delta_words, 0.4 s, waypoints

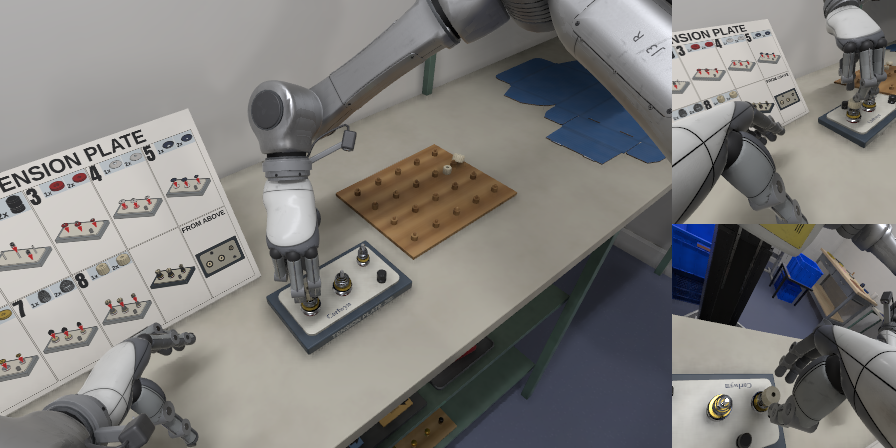R -61 499 428, 0 100 0, 3 0 -100, 35, tips 14 25 134, 26 76 136, 7 77 135, -11 44 71. L -206 523 276, 38 89 26, 31 15 -94, 104, tips 9 10 133, 25 -112 135, 6 -113 135, -11 -113 131. Base. Camera 601, -3 68 73, 100 4 0

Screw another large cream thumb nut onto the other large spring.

R up 8 near 1 tipaway 0 open 1t500500500i500500500r500500500 L right 0 B500500500
